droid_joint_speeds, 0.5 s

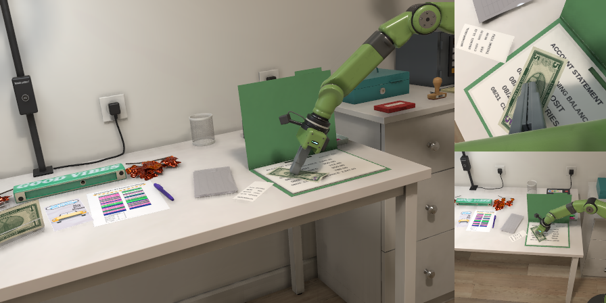R joints 23 79 53 -5 24 -8, 612 -252 4, 44 -17 -88, -37 -93 0, 0. Camera 1174 762 439, -34 -89 -29, -92 38 -10

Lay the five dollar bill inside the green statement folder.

[-0.02, -0.06, 0.17, -0.23, -0.11, 0.42, 1.00]
